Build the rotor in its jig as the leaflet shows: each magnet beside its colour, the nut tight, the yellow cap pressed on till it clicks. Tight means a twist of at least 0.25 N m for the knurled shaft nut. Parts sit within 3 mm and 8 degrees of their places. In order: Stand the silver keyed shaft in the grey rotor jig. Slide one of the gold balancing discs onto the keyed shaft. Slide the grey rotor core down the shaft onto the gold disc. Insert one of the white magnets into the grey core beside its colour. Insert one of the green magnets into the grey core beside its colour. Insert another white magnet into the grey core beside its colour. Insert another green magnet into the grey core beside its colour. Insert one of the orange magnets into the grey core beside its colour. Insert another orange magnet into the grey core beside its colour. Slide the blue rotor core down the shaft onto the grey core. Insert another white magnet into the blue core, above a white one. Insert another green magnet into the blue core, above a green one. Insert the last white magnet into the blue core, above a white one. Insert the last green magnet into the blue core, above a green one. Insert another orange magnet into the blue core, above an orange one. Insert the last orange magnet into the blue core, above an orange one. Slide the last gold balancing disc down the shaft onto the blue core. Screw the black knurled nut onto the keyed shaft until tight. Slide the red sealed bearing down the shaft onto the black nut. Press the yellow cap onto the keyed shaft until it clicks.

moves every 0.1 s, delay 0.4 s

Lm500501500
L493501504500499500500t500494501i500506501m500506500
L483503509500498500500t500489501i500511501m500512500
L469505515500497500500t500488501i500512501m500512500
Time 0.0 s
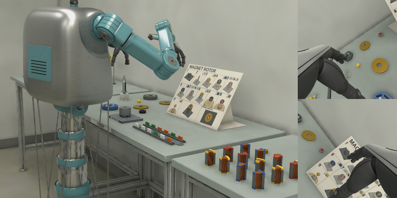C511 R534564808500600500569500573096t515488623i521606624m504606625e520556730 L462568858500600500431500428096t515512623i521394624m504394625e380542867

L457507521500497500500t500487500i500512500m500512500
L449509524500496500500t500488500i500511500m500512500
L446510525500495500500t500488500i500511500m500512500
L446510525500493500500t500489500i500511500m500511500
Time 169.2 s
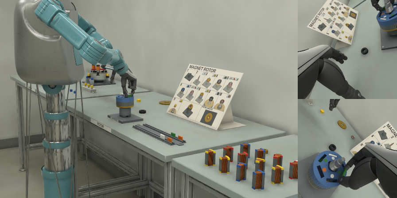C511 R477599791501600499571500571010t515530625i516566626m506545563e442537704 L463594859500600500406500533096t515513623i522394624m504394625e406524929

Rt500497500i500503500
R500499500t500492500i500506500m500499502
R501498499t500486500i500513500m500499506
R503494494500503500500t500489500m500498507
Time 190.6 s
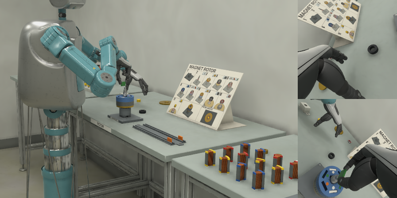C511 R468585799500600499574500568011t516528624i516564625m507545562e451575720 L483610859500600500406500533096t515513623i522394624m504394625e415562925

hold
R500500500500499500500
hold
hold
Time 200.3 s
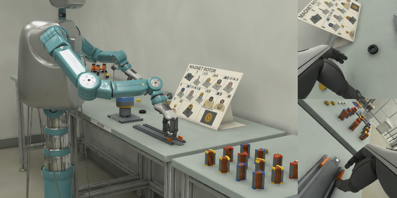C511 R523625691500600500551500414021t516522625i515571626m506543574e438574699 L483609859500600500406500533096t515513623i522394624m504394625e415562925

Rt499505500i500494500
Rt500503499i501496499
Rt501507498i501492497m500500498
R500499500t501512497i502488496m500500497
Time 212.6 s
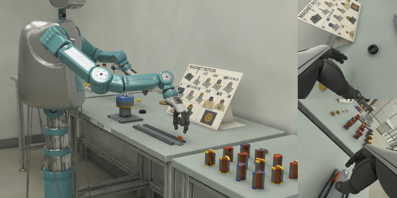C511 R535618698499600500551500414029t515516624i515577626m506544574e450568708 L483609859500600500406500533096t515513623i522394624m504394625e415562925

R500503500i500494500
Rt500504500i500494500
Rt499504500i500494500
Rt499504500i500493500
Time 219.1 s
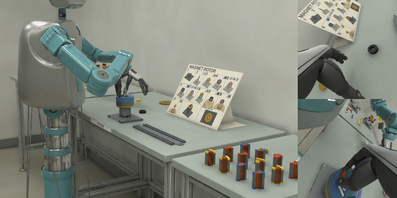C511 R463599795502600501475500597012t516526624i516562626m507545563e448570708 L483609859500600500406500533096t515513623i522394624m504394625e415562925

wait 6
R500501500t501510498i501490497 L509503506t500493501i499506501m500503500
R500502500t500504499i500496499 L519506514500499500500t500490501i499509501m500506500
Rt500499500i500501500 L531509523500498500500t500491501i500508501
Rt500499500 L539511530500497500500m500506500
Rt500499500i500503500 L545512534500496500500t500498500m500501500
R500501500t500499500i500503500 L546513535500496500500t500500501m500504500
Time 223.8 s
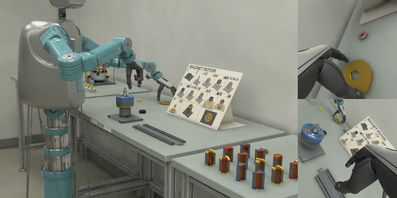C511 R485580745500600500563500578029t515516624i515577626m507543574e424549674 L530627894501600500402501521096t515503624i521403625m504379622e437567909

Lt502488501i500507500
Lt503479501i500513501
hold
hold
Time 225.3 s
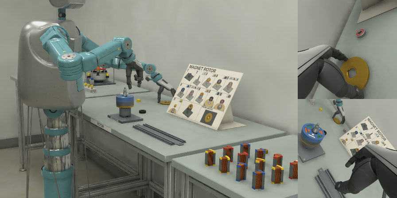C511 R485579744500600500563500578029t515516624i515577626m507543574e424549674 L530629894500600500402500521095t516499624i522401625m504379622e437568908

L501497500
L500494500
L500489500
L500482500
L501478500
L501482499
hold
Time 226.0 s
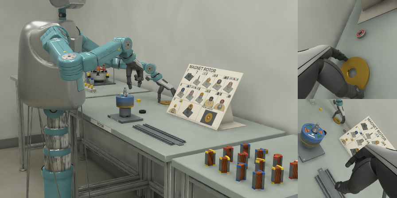C511 R485580745500600500563500578029t515516624i515577626m507543574e424549674 L530628894501600500402500521095t517499624i522400625m504379622e437567909

hold
hold
L495496492500503500500
L490492483500507500500
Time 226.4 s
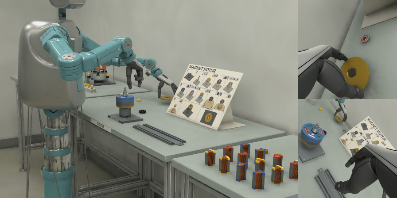C511 R485579745500600500563500578029t515516624i515577626m507543574e424549674 L530622894501600500402501521095t517499624i522400625m504379622e436565911

L484488473500511500500
L480485466500513500500
L476482460500515501500e493494509
L474480458499517501500
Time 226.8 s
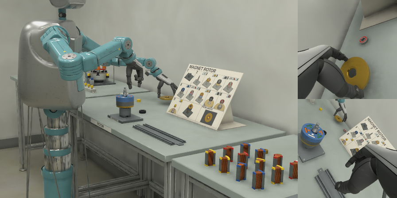C511 R485580745500600500563500578029t515516624i515577626m507543574e424549674 L529621892501600500403501524095t517499624i522400625m504379622e436565911

L475478457499517501500
L474479456500517501500
L474478455500518500500
L474478456499518501500
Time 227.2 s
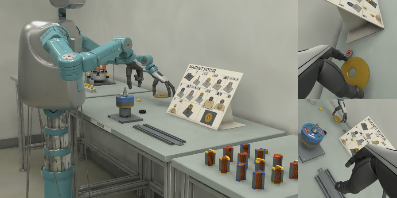C511 R485579745500600500563500578029t515516624i515577626m507543574e424549674 L520615878501600500410500543095t517499624i522400625m504379622e432564915

L475478456499517501500
L475478456500517501500
L474478456500517501500
L474477456499517500500
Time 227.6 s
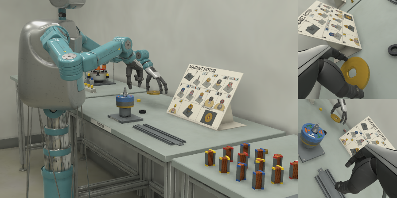C511 R485580745500600500563500578029t515516624i515577626m507543574e424549674 L509606859501600500423500564095t517499624i522400625m504379622e432563916

L474478456499518500500
L475479456500518501500
L475480456500517501500
L474481456500517501500
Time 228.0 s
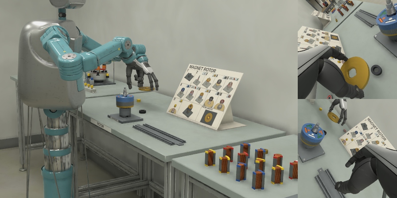C511 R485580744500600500563500578029t515516624i515577626m507543574e424549674 L498597841500600501441499581095t517499624i522400625m504379622e436562913

L473481455500518501500
L474482455500518500500
L475486458500516500500
L478491463500514500500
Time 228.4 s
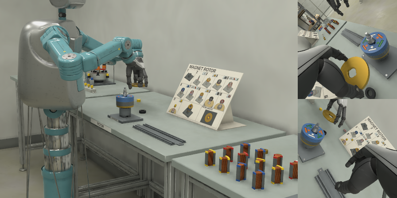C511 R485580744500600500563500578029t515516624i515577626m507543574e424549674 L487589823500600501464499593095t517499624i522400625m504379622e444562905

L483498472499511501500
L489503482499508501500
L495504491
L498501497
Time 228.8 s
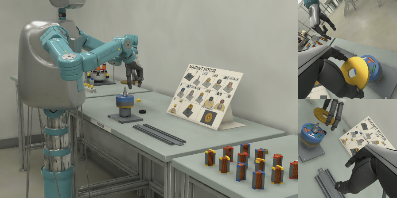C511 R485580744500600500563500578029t515516624i515577626m507543574e424549674 L476583805500600502488498599095t517499624i522400625m504379622e453562892

hold
hold
hold
L501509500500499500500
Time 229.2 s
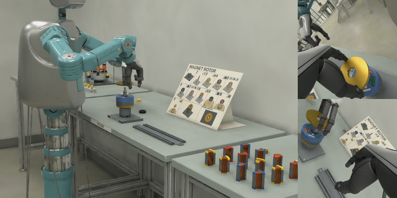C511 R485580745500600500563500578029t515516624i515577626m507543574e424549674 L472584798499600501497499600095t517499624i522400625m504379622e456563885

L501519500
L501523500
L501521500
L500518500
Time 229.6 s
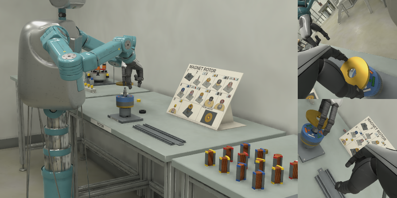C511 R485580744500600500563500578029t515516624i515577626m507543574e424549674 L472585798499600501497499600095t517499624i522400625m504379622e455563885

L500515500e497504503
L500511500
L500508500
hold
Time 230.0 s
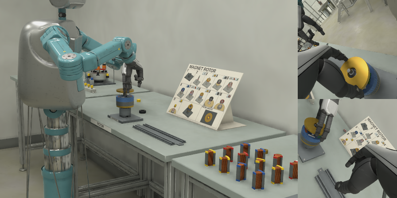C511 R485580744500600500563500578029t515516624i515577626m507543574e424549674 L473595798499600501496499600095t517499624i522400625m504379622e452568886

L499501500
hold
hold
hold
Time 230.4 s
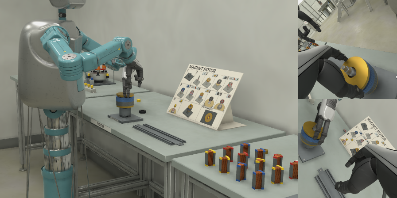C511 R485579744500600500563500578029t515516624i515577626m507543574e424549674 L473599798499600501496499600094t517499624i522400625m504379622e452569886

L500500500t500493500i500509501
Lt501500500i500500501
L500500500t500501500i500499500
Lt500501500i500499500
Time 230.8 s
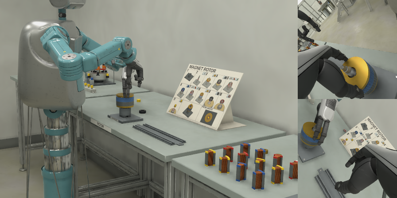C511 R485580744500600500563500578029t515516624i515577626m507543574e424549674 L473599798499600501496499600094t517499624i522400625m504379622e452569886

Lt500501500i500498500
L500498500t500502499i500497500
L500488500t500504499i500495499m500506502
L500477500t499509499i499497499m500510502
L500472500t499512499i499499500m500511503
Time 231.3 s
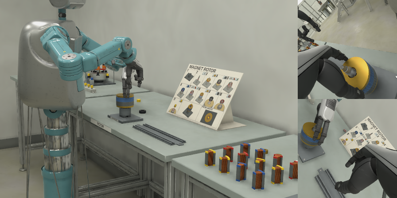C511 R485579744500600500563500578029t515516624i515577626m507543574e424549674 L473599798499600501496499600096t517501624i522398625m504379622e452569886

L500473500t499508499m500508501
L500483500m500505501
Lt499500500m500503500
hold
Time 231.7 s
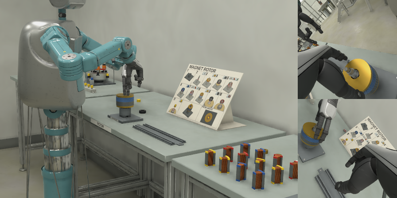C511 R485580745500600500563500578029t515516624i515577626m507543574e424549674 L473594798499600501496499600096t517506623i522394624m504384624e453567886

Lm500501500
Lt500499500
hold
hold
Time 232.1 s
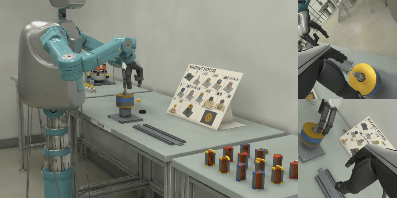C511 R485580745500600500563500578029t515516624i515577626m507543574e424549674 L473587798499600501496499600096t515513623i521394624m504393625e455563885

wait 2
L501500501500499500500t500498501i500504501m500501500
L507501506500496500500t500487502i500510501m500507500
L514504512500492500500t500482502i500514501m500512500
L522511520500487500500i500513500m500513500
L527519527500483500500t500489500i500512500m500512500
L528527533500479500500t500496500i500505500m500512500
L525533536500478499500t500495500i500505500m500510500
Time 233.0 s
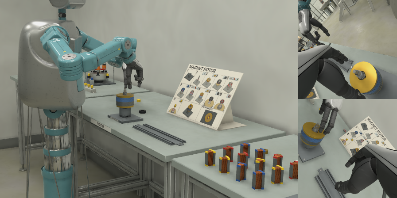C511 R485580744500600500563500578029t515516624i515577626m507543574e424549674 L474587799499600501492499600091t515505624i521402625m504397625e455563886

L520538537500479499500t500496500i500504500m500505500
L517540536500481499500t500498500i500503500m499500500
L514541533500483499500t500487499i500509500m500503500
L511540529500487499500t500499500i500501500m500501500
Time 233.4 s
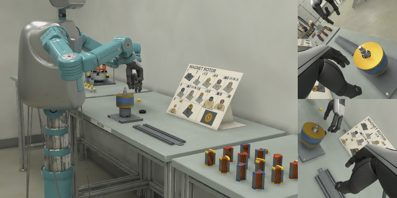C511 R485580744500600500563500578029t515516624i515577626m507543574e424549674 L485596811499600500467499594064t515492625i521414625m504413625e450566894

L507533522500491499500t500491499i500506500m500505500
L505523515500495499500t500505500i500496500m500500501
L502512507m500499500
L500504502500499500500m500498500
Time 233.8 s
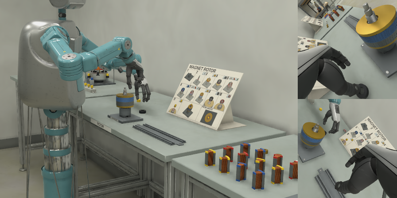C511 R485580745500600500563500578029t515516624i515577626m507543574e424549674 L492613825499600500443500582051t515484624i521421625m504417625e439571903

L500501500
hold
Lt500501500
L499504499t500494500i500505500m500505500
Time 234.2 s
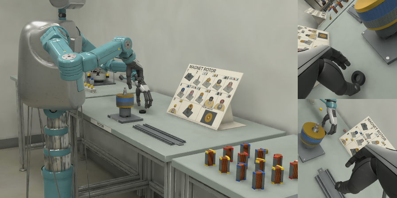C511 R485580744500600500563500578029t515516624i515577626m507543574e424549674 L494621831500600500438500578054t515487624i521418625m504418626e434574906

L498512499501500500500
L498517499t500495500i500505500m500505500
L499516499t500496500i500505500m500505500
L499512500t500496500i500505500m500505500
Li500505500m500505500
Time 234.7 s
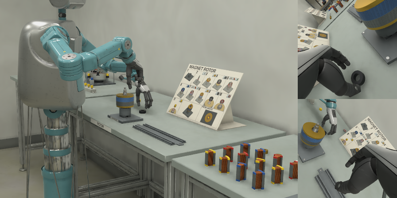C511 R485579744500600500563500578029t515516624i515577626m507543574e424549674 L494623831500600500437500578051t515486624i521420625m504420625e433575905

L500501500t500496500i500505500m500505500
Lt500496500i500505500m500505500
Lt500496500i500505500m500505500
Lt500499500i500501500m500501500
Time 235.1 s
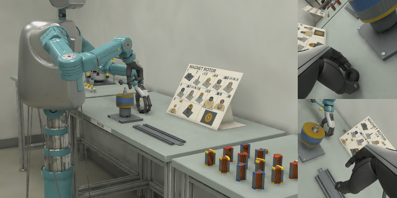C511 R485580744500600500563500578029t515516624i515577626m507543574e424549674 L493628830500600501437499578041t515481624i521425625m504425625e433576904

Lt500494499i500503499m500501499
Lt500489497i500506498m500502498
Lt501486497i500509498m500504499
Lm500504499
L500497500m500505499
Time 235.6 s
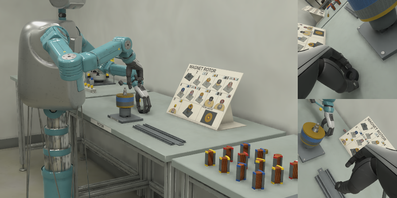C511 R485580744500600500563500578029t515516624i515577626m507543574e424549674 L493629830500600500437500578034t515479625i521430626m504430626e432576904

L500492500i499509498
L499484497
L496474492500499500500
L492463485500498500500
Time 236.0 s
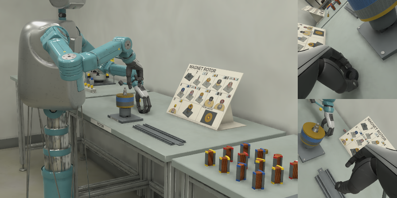C511 R485580744500600500563500578029t515516624i515577626m507543574e424549674 L493629830500600501437500578032t515477624i521430625m504430625e432576904

L489455477500496500500
L487452472500495501500
L485452469500494501500
L484454466500494500500
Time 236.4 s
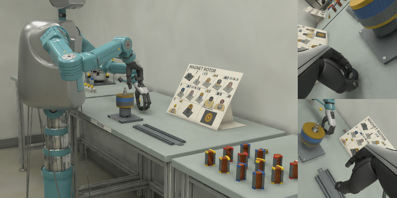C511 R485580745500600500563500578029t515516624i515577626m507543574e424549674 L493622829500600501437500578032t515477624i521431625m504430625e434575905

L481456464500493500500e527493468
L477461463500492500500e526493463
L473468463500491500500e523496458
L473480467500491500500e517500460
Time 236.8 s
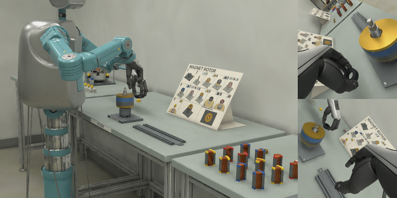C511 R485580744500600500563500578029t515516624i515577626m507543574e424549674 L487603818500600500432499573032t515477624i521431625m504430625e441573899

L478493476500493500500
L485500486500496500500
hold
hold
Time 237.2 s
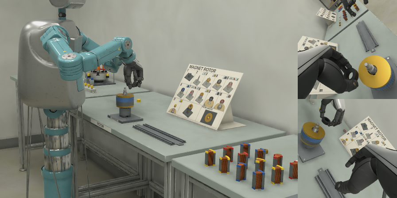C511 R485580745500600500563500578029t515516624i515577626m507543574e424549674 L478587803500600500424500565032t515477624i521431625m504430625e451571884

hold
L500508500500500502500
L499514499501500503500
L499516499
